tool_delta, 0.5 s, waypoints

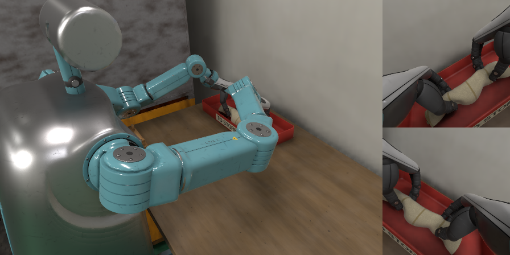R 159 635 1034, -16 96 25, 84 -1 55, 21, tips 16 24 126, 22 60 126, 3 62 127. L 102 638 1132, 14 96 -25, -88 1 -47, 23, tips 15 -22 125, 20 -60 126, 4 -61 127. Base. Camera 1547, -5 52 85, 100 9 0

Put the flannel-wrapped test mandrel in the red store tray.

R500500501501499500532t499487499i499522500m501519498 L499500501499500500530t500510499i502477499m501479498 B499500500
